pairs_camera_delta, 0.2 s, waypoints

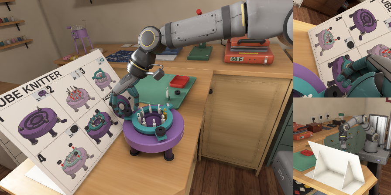R -61 36 517, 12 85 52, -97 20 -10, 37, tips 13 15 104, 18 64 105, 3 64 105. Base. Camera 425, -11 -85 -52

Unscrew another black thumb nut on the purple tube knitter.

position x=+0 y=-1 z=+0 rotation rx=+3.7 ry=+26.5 rz=+16.7 grip=-1 thumb thumb_x=+0 thumb_y=+0 thumb_z=+0 index index_x=+0 index_y=+0 index_z=+0 middle middle_x=+0 middle_y=+0 middle_z=+0 | base forward=+0 left=+0 turn_left=+0.0
